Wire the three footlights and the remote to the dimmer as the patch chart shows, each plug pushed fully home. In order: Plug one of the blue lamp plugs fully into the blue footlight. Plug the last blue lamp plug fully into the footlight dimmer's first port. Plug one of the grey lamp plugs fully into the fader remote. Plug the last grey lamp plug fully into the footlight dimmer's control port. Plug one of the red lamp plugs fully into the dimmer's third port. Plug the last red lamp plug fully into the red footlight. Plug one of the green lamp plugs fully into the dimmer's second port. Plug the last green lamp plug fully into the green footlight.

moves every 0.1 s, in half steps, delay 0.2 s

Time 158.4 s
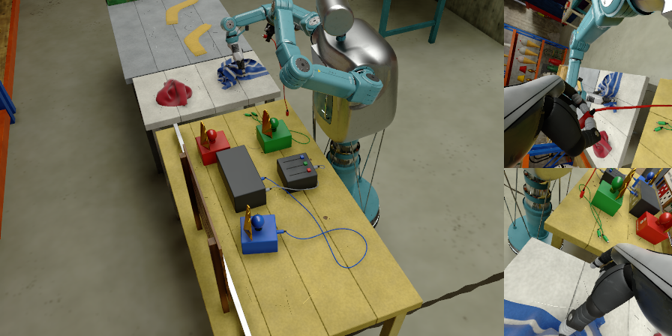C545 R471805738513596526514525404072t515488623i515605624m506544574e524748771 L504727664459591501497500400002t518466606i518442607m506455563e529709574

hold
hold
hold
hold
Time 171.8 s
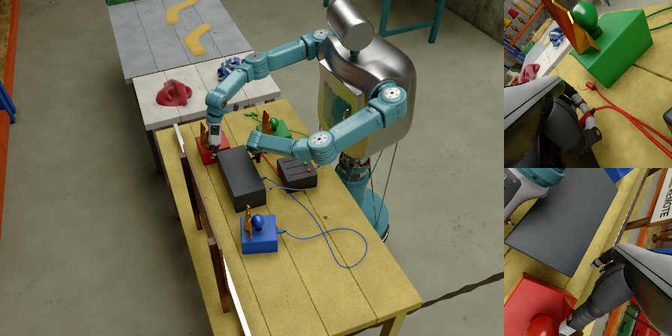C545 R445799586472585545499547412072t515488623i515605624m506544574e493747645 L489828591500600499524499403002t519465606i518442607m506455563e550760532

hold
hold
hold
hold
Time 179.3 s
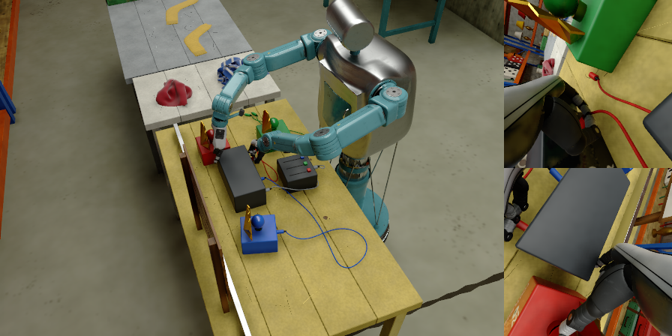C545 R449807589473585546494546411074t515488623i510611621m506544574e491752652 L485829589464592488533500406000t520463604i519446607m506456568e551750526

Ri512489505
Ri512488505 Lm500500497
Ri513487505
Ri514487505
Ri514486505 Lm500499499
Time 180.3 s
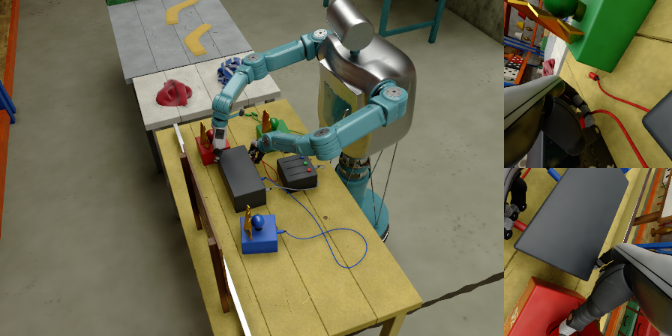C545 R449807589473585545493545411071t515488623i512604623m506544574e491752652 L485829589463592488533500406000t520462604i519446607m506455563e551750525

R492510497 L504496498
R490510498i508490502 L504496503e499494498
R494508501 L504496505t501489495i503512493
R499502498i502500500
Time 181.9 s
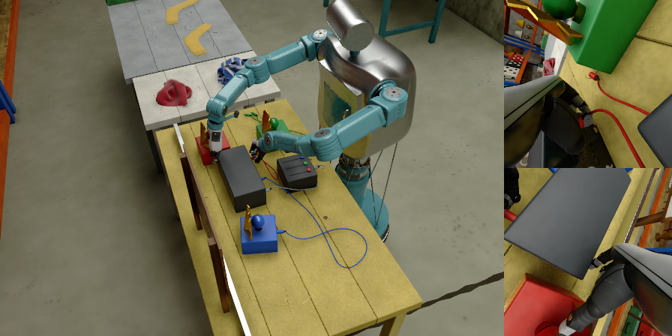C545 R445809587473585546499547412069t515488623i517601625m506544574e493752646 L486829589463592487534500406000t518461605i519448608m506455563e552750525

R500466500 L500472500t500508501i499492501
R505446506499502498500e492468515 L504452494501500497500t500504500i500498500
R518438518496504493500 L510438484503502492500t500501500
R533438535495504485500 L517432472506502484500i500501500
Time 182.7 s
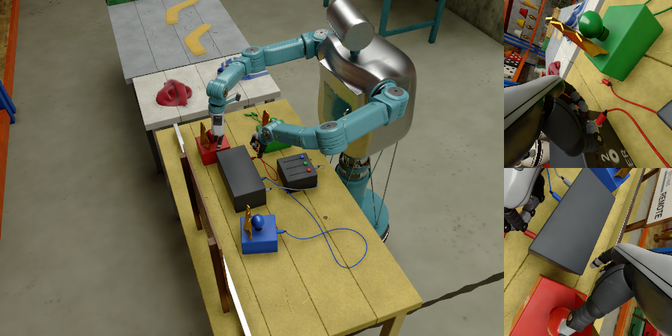C545 R450794592480588544500545411071t515488623i516605624m506544574e489745658 L489814585471595490534500406011t518472607i518435608m506457574e555738519

R548504552491510464500e498518563 L525444465508502476500
R545508551491510464500 L517462476506502484500
R544510550491510464500 L507482488502502490500
R544512550491508464500 L503496496
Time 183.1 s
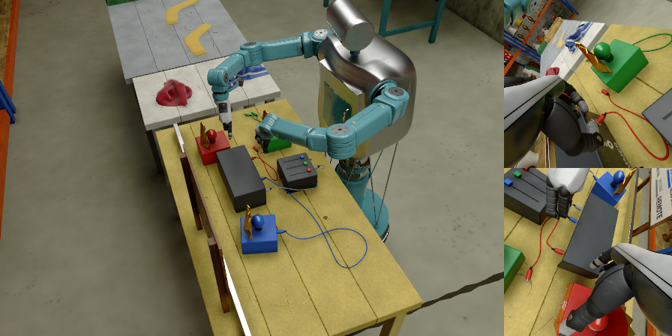C545 R464790606506592538503538407071t515488623i516605624m506544574e487748673 L497798576491600497531500405011t517471607i517435608m506457574e562736512

R545516551492508466500
R544526550493506468500 L500500500
R540546545495504471500
R533564540496504478500
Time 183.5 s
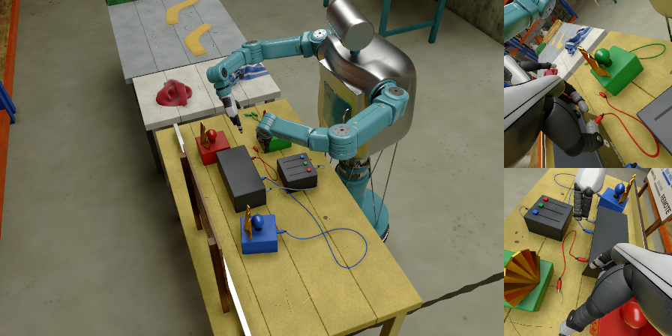C545 R473792615529591531505531405071t515488623i516605624m506544574e489754686 L498795575495600498530500405011t517471607i517435608m506457574e562736512

R527574532497504484500
R523574524497502490500e516528528
R521572521499500494500
R517568516500500496500
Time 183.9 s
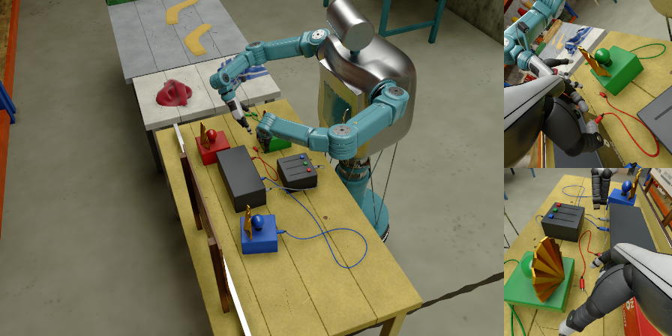C545 R482805625547584526507526404071t515488623i516605624m506544574e493763696 L498795575495600498530500405011t517471607i517435608m506457574e562736512

R514562511
R512554505
R510546502
R508538503
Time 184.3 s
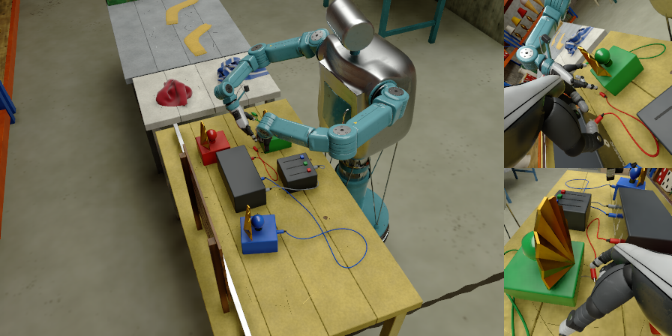C545 R487819629550582526508525404071t515488623i516605624m506544574e496768699 L498795575495600498530500405011t517471607i517435608m506457574e562736512

R505532502
R498522501
R488510499
R480502496
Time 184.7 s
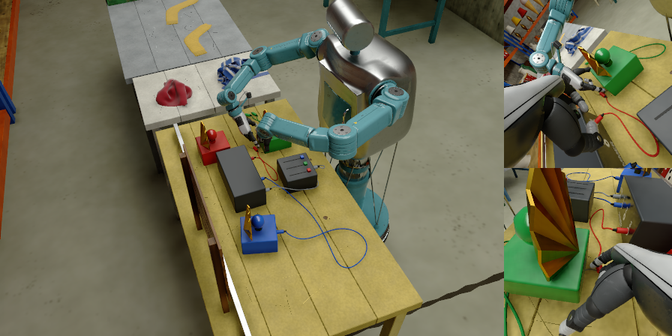C545 R488827629550583526508525404071t515488623i516605624m506544574e497772699 L498795575495600498530500405011t517471607i517435608m506457574e562736512

R478498495
R478498495
R477500498
R476500496
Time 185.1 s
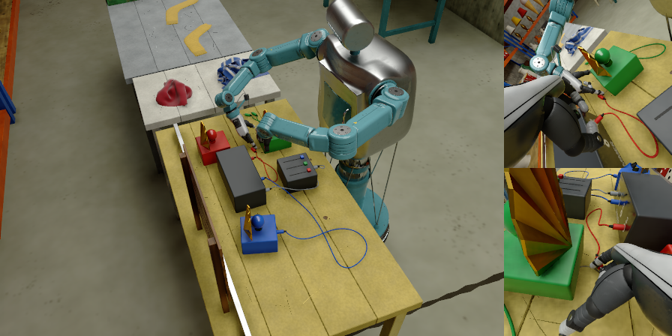C545 R485829628550583525508525403071t515488623i516605624m506544574e497772696 L498795575495600498530500405011t517471607i517435608m506457574e562736512

R476500496
R478500495
R478500495
R482492500
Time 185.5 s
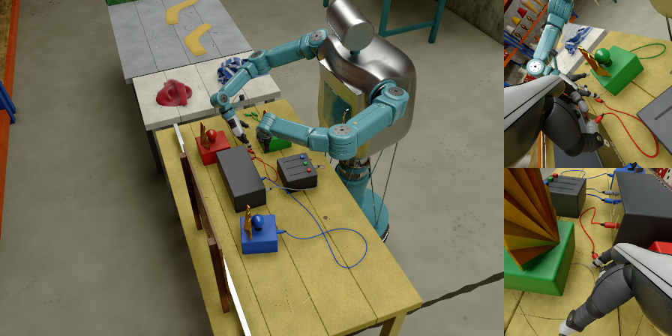C545 R480829628550583525508525403071t515488623i516605624m506544574e495772692 L498795575495600498530500405011t517471607i517435608m506457574e562736512

R493476504
R499464507
R504460507e496478520
R505468506
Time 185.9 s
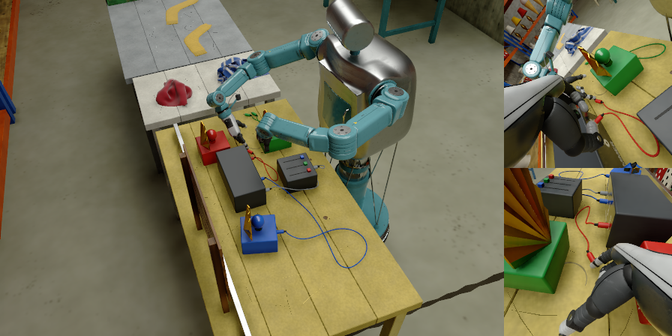C545 R476827628550583526508525403071t515488623i516605624m506544574e494771690 L498795575495600498530500405011t517471607i517435608m506457574e562736512

R504484503499500498500
R501496502
hold
hold
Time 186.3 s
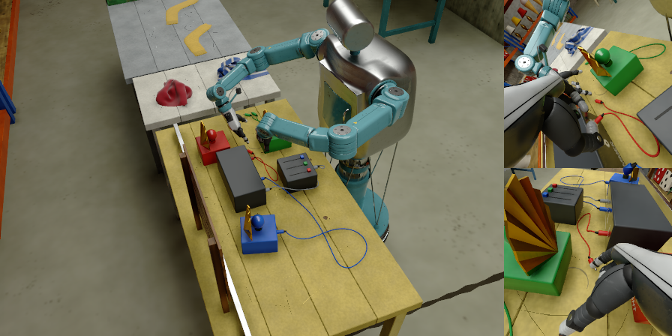C545 R477821629550583525508525403071t515488623i516605624m506544574e494768693 L498795575495600498530500405011t517471607i517435608m506457574e562736512

hold
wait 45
R506500490499498507500
R512502479498496514500
R514502473500496518500
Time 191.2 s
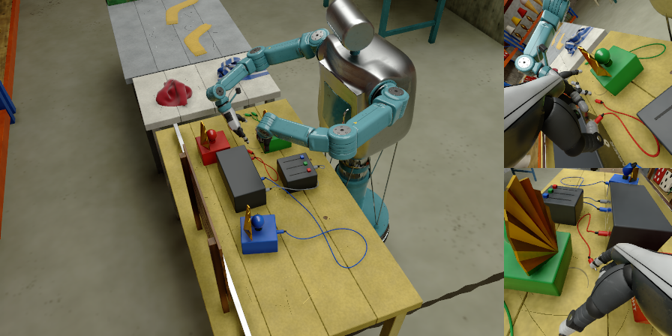C545 R477821629551582525508525403071t515488623i516605624m506544574e494768693 L498795575495600498530500405011t517471607i517435608m506457574e562736512

R515502471500496518500
R514504469498496519500
R516504468498496519500
R516506468497496517500
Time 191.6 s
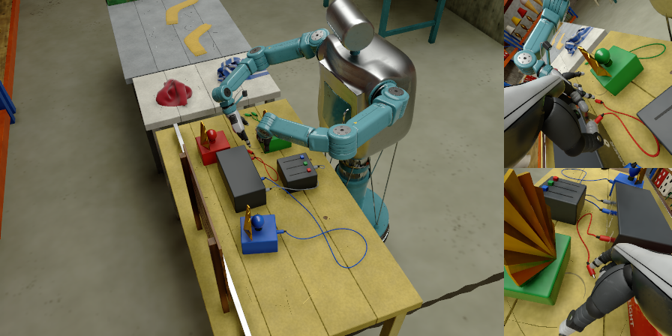C545 R480821623538589526508525404071t515488623i516605624m506544574e494768694 L498795575495600498530500405011t517471607i517435608m506457574e562736512

R512510470497496517500
R507522479
R504530485500498504500
R500530491
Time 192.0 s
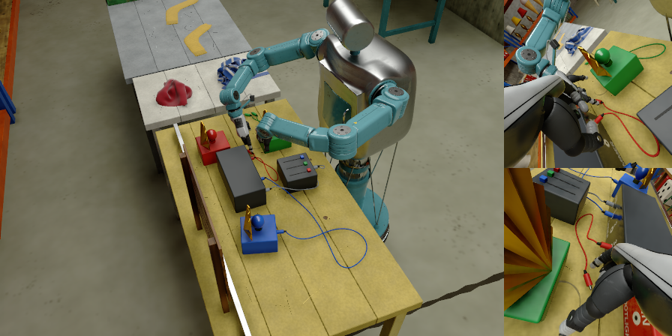C545 R482824616526593526507525403071t515488623i516605624m506544574e494769692 L498795575495600498530500405011t517471607i517435608m506457574e562736512

R499522498
R497512508
R493504517
R493500521
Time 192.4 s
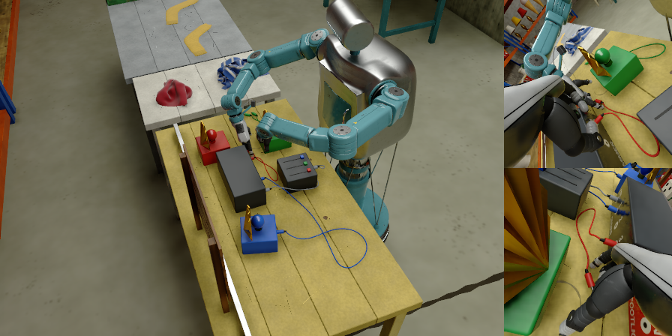C545 R482829615525593526508525403071t515488623i516605624m506544574e494771690 L498795575495600498530500405011t517471607i517435608m506457574e562736512

R492500524
R490500529
R488500535
R485500543e504488531
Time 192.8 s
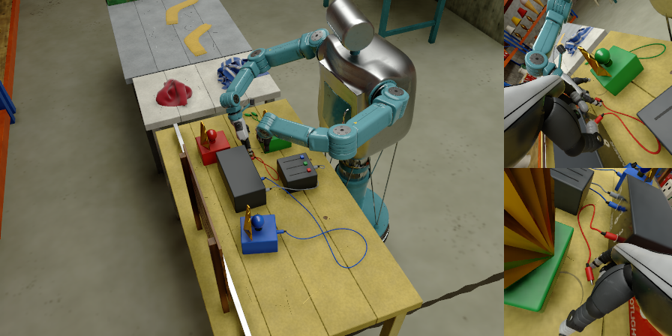C545 R480829620525593526508525403071t515488623i516605624m506544574e495771693 L498795575495600498530500405011t517471607i517435608m506457574e562736512

R483500548e505486533
R483500551
R482500549
R480500550
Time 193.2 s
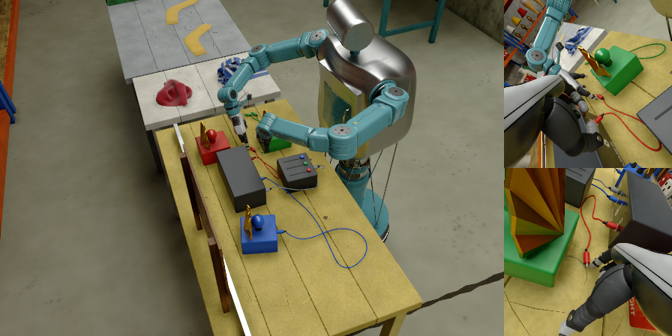C545 R477829629524593526508525403071t515488623i516605624m506544574e496769699 L498795575495600498530500405011t517471607i517435608m506457574e562736512

R480500550
R480500550
R480500550
R480500550
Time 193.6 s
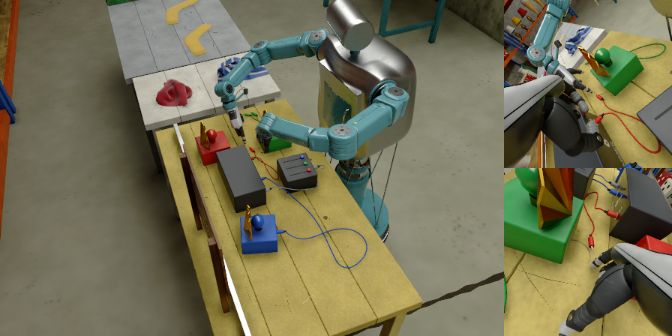C545 R473829639525593526508525403071t515488623i516605624m506544574e498767706 L498795575495600498530500405011t517471607i517435608m506457574e562736512

R482500549
R483500544
R488498535
R494480519500500500500
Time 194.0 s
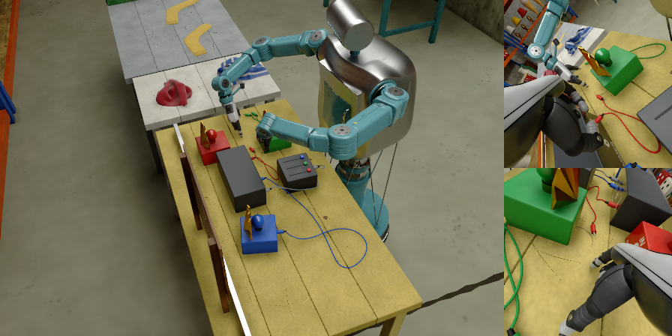C545 R469829651525593526508525403071t515488623i516605624m506544574e500766711 L498795575495600498530500405011t517471607i517435608m506457574e562736512

R499462503
R502452495
R501456493
R500474496
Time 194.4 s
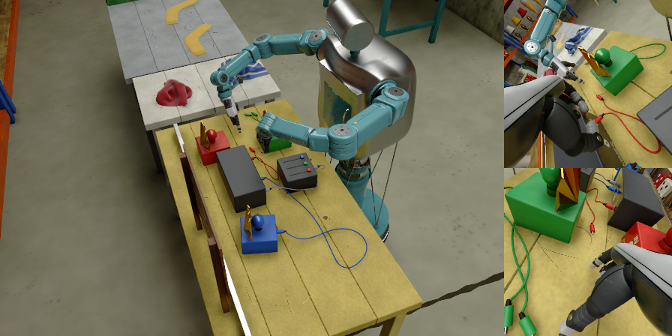C545 R468824654524594526508524403071t515488623i516605624m506544574e501764713 L498795575495600498530500405011t517471607i517435608m506457574e562736512

Re496490500
hold
hold
R500500500
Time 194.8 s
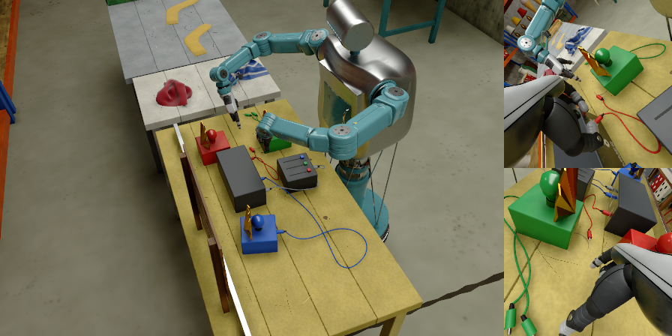C545 R468819653525593526508525403071t515488623i516605624m506544574e500761714 L498795575495600498530500405011t517471607i517435608m506457574e562736512

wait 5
R506482490497504504500 L507498483500508500500t499505500i499496500
R515462475492510506500 L517496463500520500500t499510500i499490500e515504486
R520442464489514510500 L525492446499528498500t498510501i498489500
R524430457488518512500 L527490438498534496500t498508501i499492500
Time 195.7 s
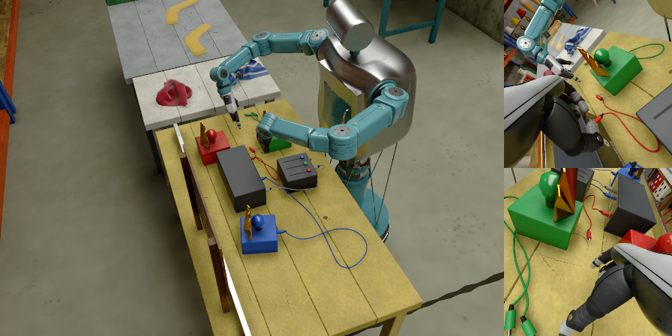C545 R468818652524594525506524403071t515488623i516605624m506544574e500760714 L499795574495600498528500404012t517472607i517434608m506457574e563736511

R525424456489520514500 L527490433498536496500t499504500
R525422455487520515500 L528492430498536496500
R525422452487520515500 L529490432496536497500e512498492
R525424450488520517500 L529490432496536497500e510492493
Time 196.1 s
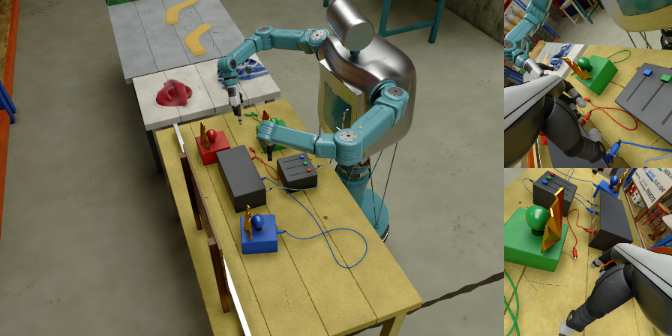C545 R473804643518597515492516402071t515488623i516605624m506544574e502756719 L505793561496600499504499400027t515483607i516423608m506457574e567738508

R525426450490520516500 L531490431496536497500e508492494
R525432452492520515500 L530492434496536497500
R521442461493518512500 L525490446496530497500
R515458472495512509500 L519492462496522497500
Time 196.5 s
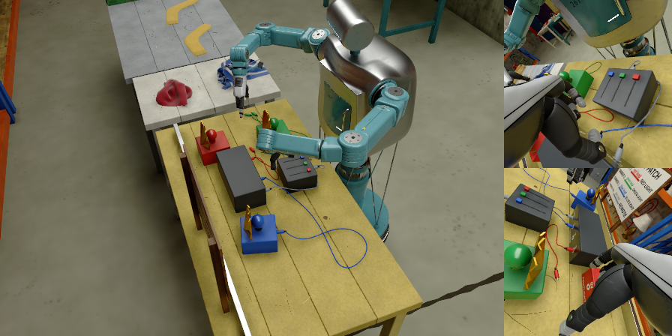C545 R478787632507600505476506403071t515488623i516605624m506544574e502752720 L511791546497600498477497403028t516483607i516423608m506457574e570738505

R506478486497506504500 L508494480
R502494495498502501500 L502498495
hold
R501500502
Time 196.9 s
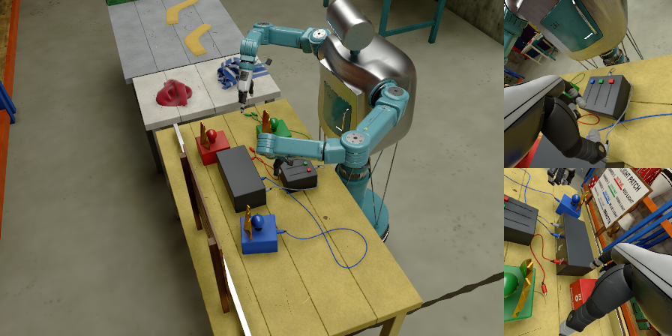C545 R481778626500600501467501406071t515488623i516605624m506544574e500749717 L515789537498600497462496408028t516483607i516423608m506457574e571737505

hold
B500497495
B499490482
B497480466
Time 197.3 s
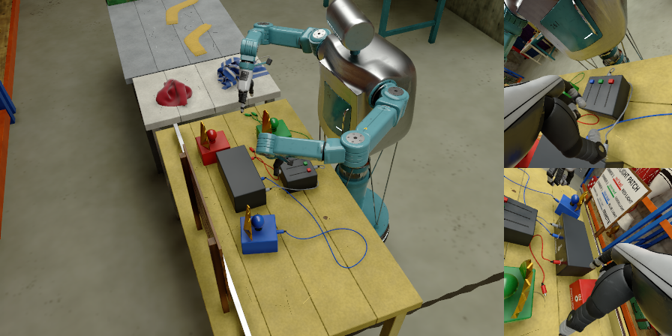C545 R481778626500600500466500406071t515488623i516605624m506544574e500749717 L515789537498600497462496408028t516483607i516423608m506457574e571737505

B495472452
B494466441
B494463435
R500500500 B494463435
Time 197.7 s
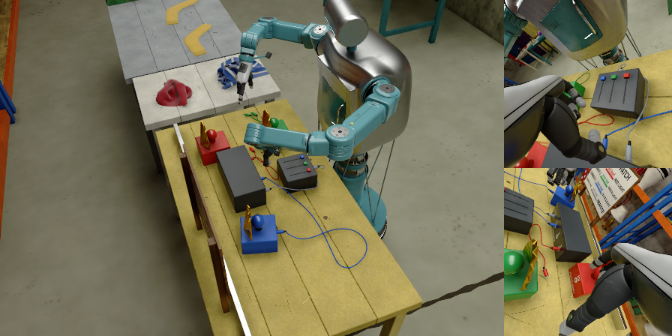C545 R479778645500600501458501409071t515488623i516605624m506544574e506749734 L505789553498600497453496412028t516483607i516423608m506457574e557737516

B494465439
B495470447
B496477459
B498486475
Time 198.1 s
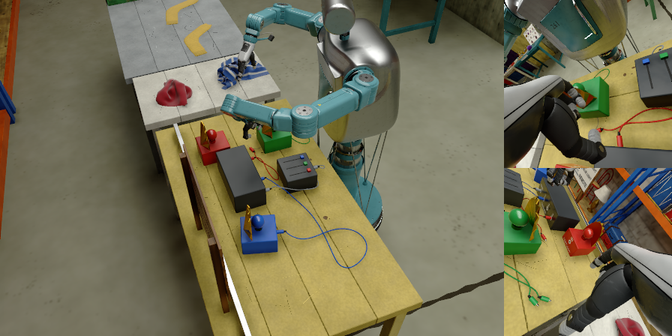C545 R480778682500600500442500418071t515488623i516605624m506544574e525749768 L489789586497600497438496421028t516483607i516423608m506457574e531737544

B500495490
hold
hold
hold
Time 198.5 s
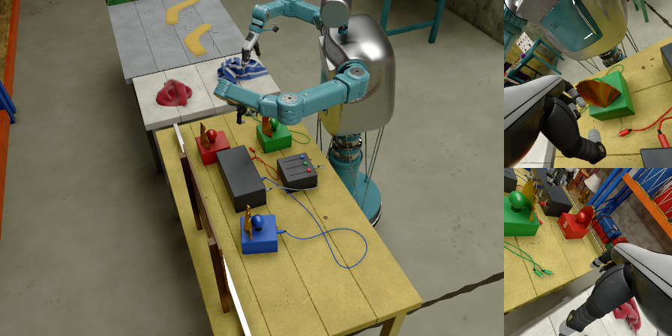C545 R484778704500600500434500425071t515488623i516605624m506544574e536749781 L483789608497600497430496429028t516483607i516423608m506457574e522737558

hold
hold
hold
hold
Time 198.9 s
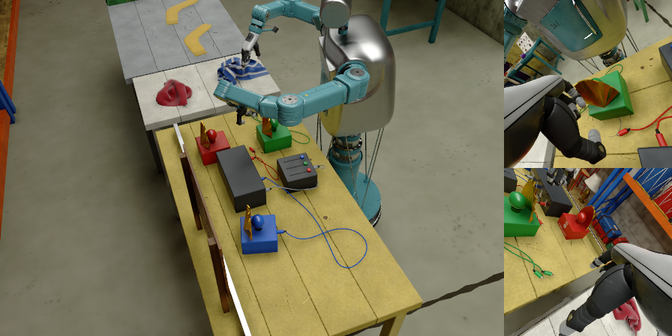C545 R484778703500600501434500425071t515488623i516605624m506544574e535749781 L483789607497600498430496429028t516483607i516423608m506457574e522737557

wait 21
L500504500
L500526500
L499554498499500498500
L499582498
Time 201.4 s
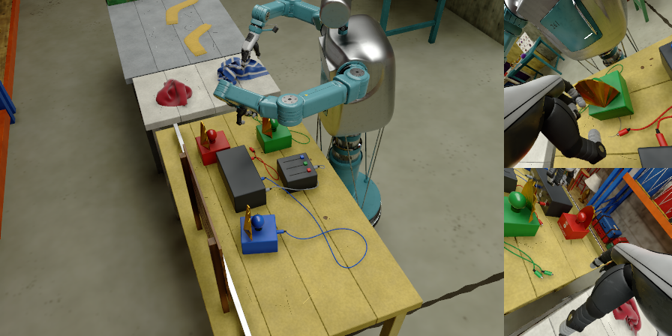C545 R484778703500600501434500425071t515488623i516605624m506544574e535749781 L483790607497600498430496429028t516483607i516423608m506457574e522737557

L499600498e496544506
L500604500e498544510
L500598500e498546514
L502582499e500540513
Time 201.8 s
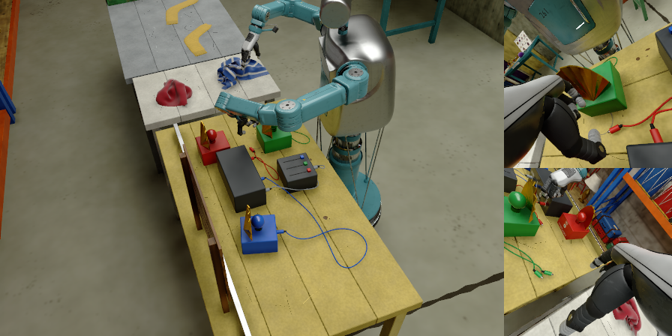C545 R484778703500600501434500425071t515488623i516605624m506544574e535750781 L483806607498600497430497429028t516483607i516423608m506457574e521745559

L502562499e498530510
L500532500
L500510500
hold
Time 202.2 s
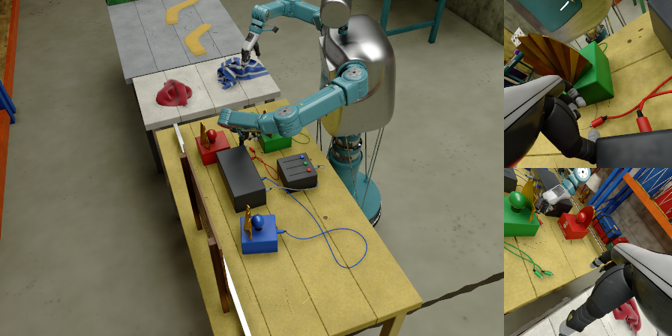C545 R484778703500600501434500425071t515488623i516605624m506544574e535749781 L483824607498600497430497429028t516483607i516423608m506457574e521754562

hold
hold
Li500499499
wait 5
Li500498501
L499508503
L495526507
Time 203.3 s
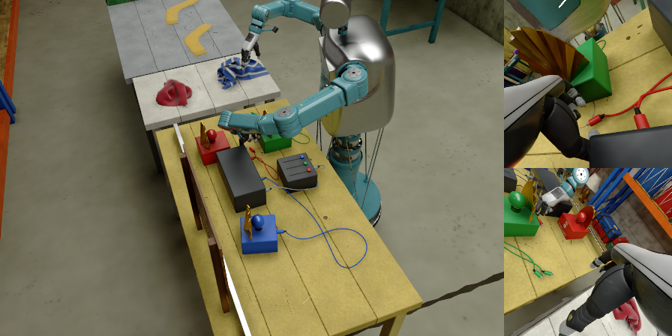C545 R484778703500600501434500425071t515488623i516605624m506544574e535750781 L483825607498600497430497428028t516483607i516423607m506457574e521754562

L494542510501500502500
L497546508
L500536504499502503500
L501530502
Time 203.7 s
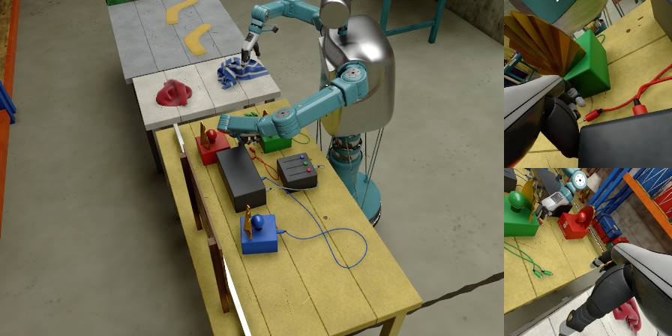C545 R484778703500600501434500425071t515488623i516605624m506544574e535750781 L481831608498600498431498428028t516483607i516422608m506457574e520757564

L501524502
hold
hold
hold
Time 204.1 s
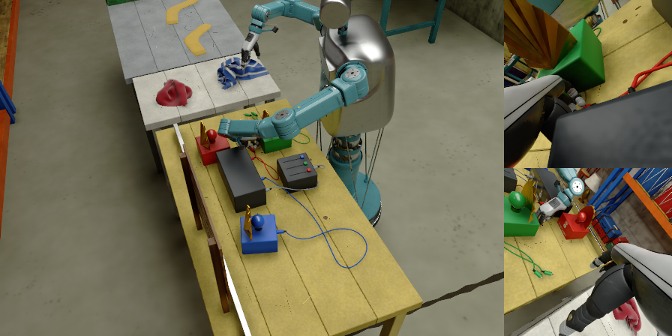C545 R484778703500600501434500425071t515488623i516605624m506544574e535750781 L481836609498600498430497428029t516483607i516422608m506457574e520761567

hold
L503504501t501495500i501505500
Lt502490500i502511500
L501508502t502489500i502512500
L498508501t500497499i500502499
L497508499t500494497i500505497m500500497
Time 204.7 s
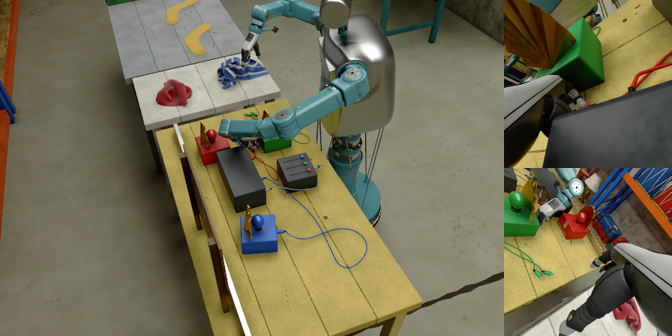C545 R484778703500600501434500425071t515488623i516605624m506544574e535750781 L481837609498600498430497429023t516479607i517427608m506457574e520761567

Lt501490496i501508496
Lt501488495i501510496m500500497
Lt501490497i501509498m500500497
Lt501493498i501506499m500500497
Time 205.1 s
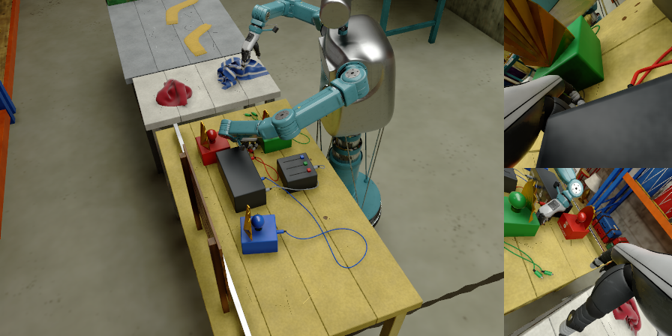C545 R484778703500600501434500425071t515488623i516605624m506544574e535750781 L481838609497600498430497429006t517468604i518437604m506457571e520762568

Lt500498501i500503501m500500497
Lt500502502i500500502m500500497
Lt500503502i500499502m500500497
Lt500501501i500500502m500500497
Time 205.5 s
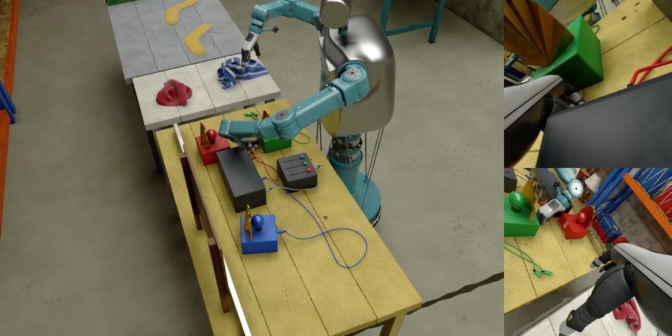C545 R484778703500600501434500425071t515488623i516605624m506544574e535750781 L481838609497600498430497429001t518464604i519440605m507457568e520762568

Lt500499500m500499498
Lt500499500m500499500
Lm500499502
Lt500500501i499499502m500500504
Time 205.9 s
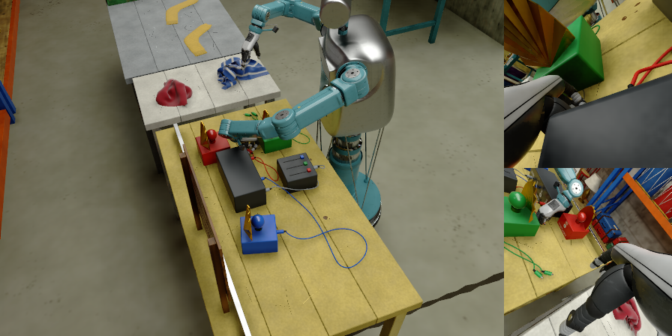C545 R484778703500600501434500425071t515488623i516605624m506544574e535750781 L481837609497600498430497429003t518466605i519440606m507456565e520762568

Lm500500504
Lm500501504
hold
Lm500500503
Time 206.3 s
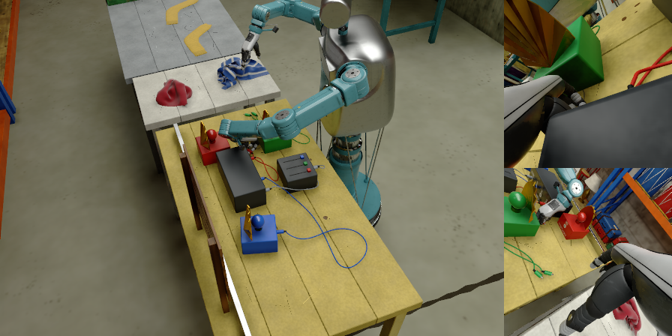C545 R484778703500600501434500425071t515488623i516605624m506544574e535750781 L481837609497600498430497429003t518467606i518440606m507456569e520762568

Li500498501
hold
Lt500501500
Lm500500501
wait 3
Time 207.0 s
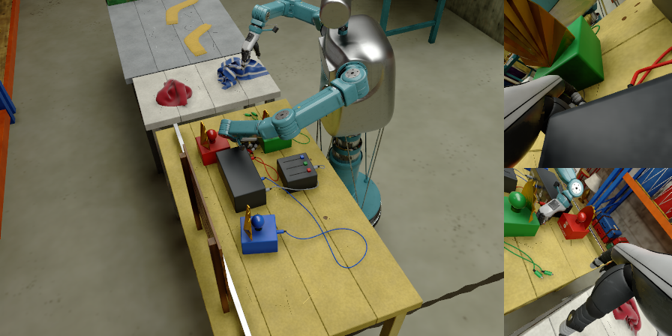C545 R484778703500600501434500425071t515488623i516605624m506544574e535750781 L481837609497600498430497429004t518467606i519440606m507456572e520762568

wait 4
L503504496
L506504495
hold
Lt500503500i499496502
hold
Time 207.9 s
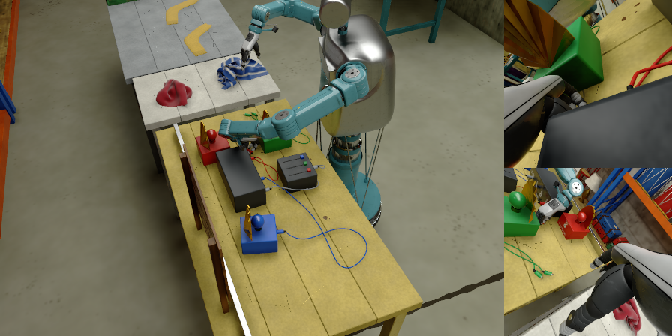C545 R484778703500600501434500425071t515488623i516605624m506544574e535750781 L482837609497600498430497429004t518467606i519440606m507456573e520762567

hold
Li499498502m500500502
Lt500495500i500503502
hold
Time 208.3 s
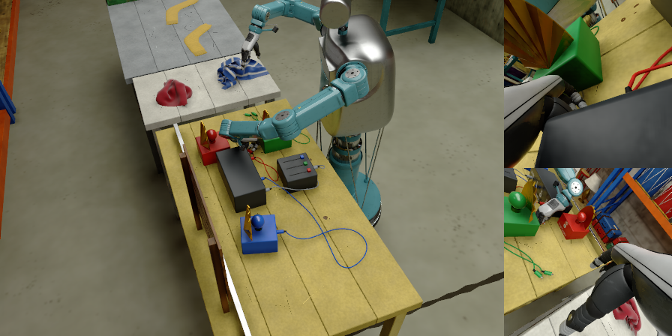C545 R484778703500600501434500425071t515488623i516605624m506544574e535750781 L482837608497600498430497429008t518470606i518439606m507456573e520762567

Li500503501
Lt500501500i500499501
Lt500500499i500501500m500500499
Lt501497498i501503499m500500497
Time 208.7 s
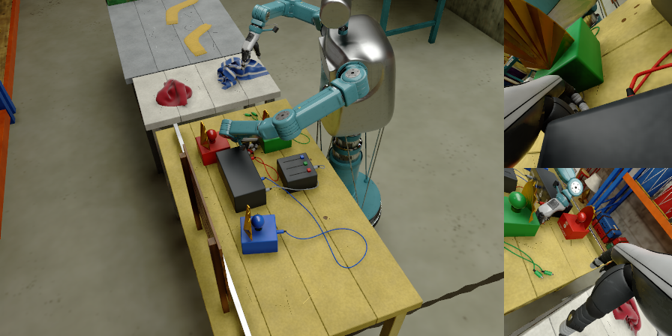C545 R484778703500600501434500425071t515488623i516605624m506544574e535750781 L482837609497600498430497429003t518467607i518441607m507456574e520762567

Lt501495497i501505498
Lt501496498m500500497
Lt500496499i500505499m500500497
Lm500500497
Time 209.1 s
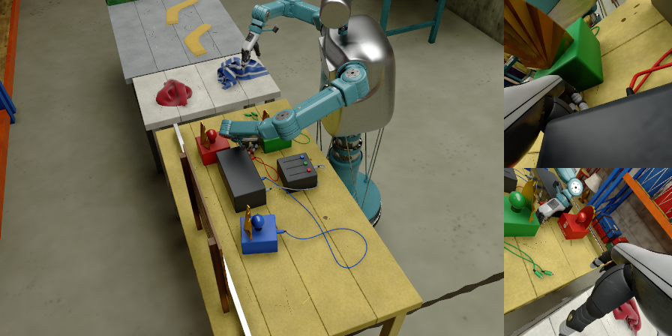C545 R484778703500600501434500425071t515488623i516605624m506544574e535750781 L482837609497600498430497429002t518466605i519441606m507456572e520762567

Lm500500497
Lt500495498m500500497
Li501505499m500500497
L499502498
